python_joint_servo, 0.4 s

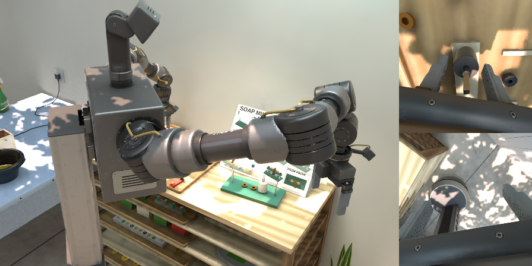R joints 120 42 -115 97 -84 22 141, 533 -353 373, 0 0 -100, 0 -100 0, 110. L joints 78 80 -120 68 -50 13 16, 322 731 67, 0 0 -100, -92 -39 0, 54. Torso joints 900. Base. Camera -66 -1075 1029, 27 84 -47, 95 -30 2
right.servo_j([2.099, 0.731, -2.003, 1.689, -1.463, 0.376, 2.465])
right.gripper.move(0.110)
left.servo_j([1.358, 1.397, -2.094, 1.179, -0.866, 0.223, 0.278])
left.gripper.move(0.054)
torso.move(0.900)
base.move(0.000, 0.000, 0.000)

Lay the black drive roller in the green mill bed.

left.servo_j([1.317, 1.379, -2.097, 1.162, -0.822, 0.235, 0.295])
